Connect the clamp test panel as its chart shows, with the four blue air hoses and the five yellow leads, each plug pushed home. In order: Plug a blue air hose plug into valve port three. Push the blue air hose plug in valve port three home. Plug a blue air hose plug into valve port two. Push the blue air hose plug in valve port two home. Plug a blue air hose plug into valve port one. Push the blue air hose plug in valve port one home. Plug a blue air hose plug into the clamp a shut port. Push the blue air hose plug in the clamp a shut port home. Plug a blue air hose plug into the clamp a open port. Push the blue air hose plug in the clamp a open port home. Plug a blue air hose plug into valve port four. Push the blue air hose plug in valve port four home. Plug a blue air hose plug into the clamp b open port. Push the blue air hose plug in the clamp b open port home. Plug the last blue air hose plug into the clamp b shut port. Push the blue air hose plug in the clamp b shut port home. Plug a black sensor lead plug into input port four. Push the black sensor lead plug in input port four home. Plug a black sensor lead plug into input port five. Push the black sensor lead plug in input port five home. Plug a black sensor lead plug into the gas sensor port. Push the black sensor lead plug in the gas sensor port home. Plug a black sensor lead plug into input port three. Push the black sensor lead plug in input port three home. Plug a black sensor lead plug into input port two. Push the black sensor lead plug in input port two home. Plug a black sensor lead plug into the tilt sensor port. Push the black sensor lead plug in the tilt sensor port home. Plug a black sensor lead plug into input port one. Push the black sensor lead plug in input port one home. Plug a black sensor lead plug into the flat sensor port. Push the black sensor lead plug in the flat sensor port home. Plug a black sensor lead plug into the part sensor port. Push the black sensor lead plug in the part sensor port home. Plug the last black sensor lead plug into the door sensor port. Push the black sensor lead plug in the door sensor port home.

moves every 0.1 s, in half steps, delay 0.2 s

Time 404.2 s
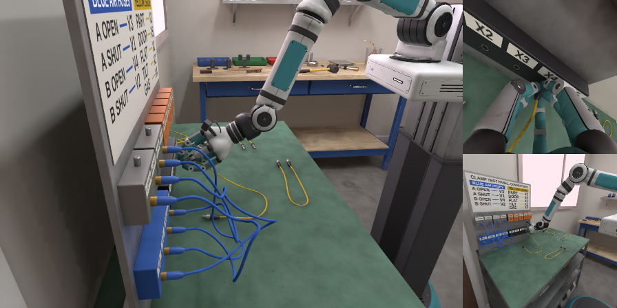C527 R471605435413549491505527596007t500490645i511497646m506508646r492512646l486495646e574487463

Rt500507496i489503494m494492494r506491494l510504495
Rt500499500i501500500m500501500r500500501l499500500
Rr500501500
Rm500500499r500500499
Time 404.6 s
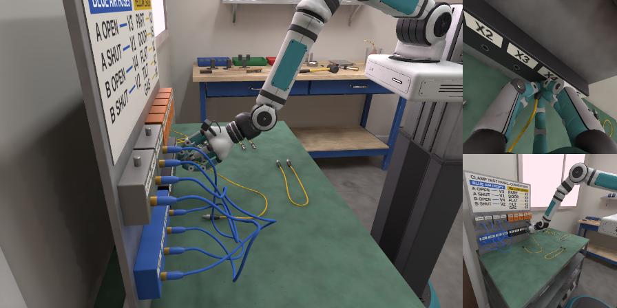C527 R471605435413549491505527596008t500489645i511496647m506509646r492512646l486495646e574487463

R501500502t500500499i501500499m500500499r500500498l500500499
Rt500497500i503499500m502502500r498501499l498499499
Rt500493500i509497500m505506500r496504499l494498499
Rt500491501i510496500m506508500r495504500l493498500
